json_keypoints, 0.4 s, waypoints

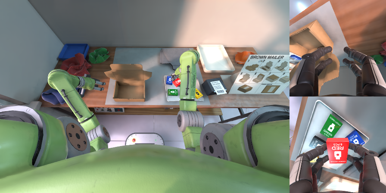R 518 -250 109, 13 -10 -99, 81 58 5, 46, tips 18 -31 146, 18 31 146, -18 31 146, -18 -31 146. L 465 307 149, 45 -25 -86, 42 90 -4, 29, tips 18 23 147, 18 -23 147, -18 -23 147, -18 22 147. Base. Head 0 64. Camera 95 1 725, 44 0 -90, 0 -100 0
{"right": {"points": [501.9, -238.0, 227.3, 491.1, -269.7, 107.4, 544.8, -231.1, 110.7], "thumb": [18.4, -30.8, 145.9], "index": [18.4, 31.5, 145.9], "middle": [-18.4, 31.0, 146.2], "ring": [-18.4, -31.2, 146.2]}, "left": {"points": [410.8, 336.6, 251.8, 475.7, 328.9, 148.2, 454.8, 284.3, 150.1], "thumb": [18.2, 22.6, 146.9], "index": [18.4, -22.6, 146.8], "middle": [-18.4, -22.7, 146.9], "ring": [-18.4, 22.3, 147.1]}, "base": [0.0, 0.0, 0.000], "head": [0.001, 1.116]}

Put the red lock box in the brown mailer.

{"right": {"points": [454.7, -129.2, 237.7, 464.5, -152.4, 117.6, 487.2, -106.5, 121.5], "thumb": [18.4, -20.5, 143.5], "index": [18.4, 16.2, 142.5], "middle": [-18.4, 15.1, 142.4], "ring": [-18.4, -15.5, 142.6]}, "left": {"points": [410.8, 336.5, 251.9, 475.6, 328.6, 148.3, 454.9, 284.5, 150.2], "thumb": [18.2, 22.7, 146.9], "index": [18.4, -22.0, 146.7], "middle": [-18.4, -22.2, 146.8], "ring": [-18.4, 22.4, 147.1]}, "base": [0.1, -0.1, 0.000]}
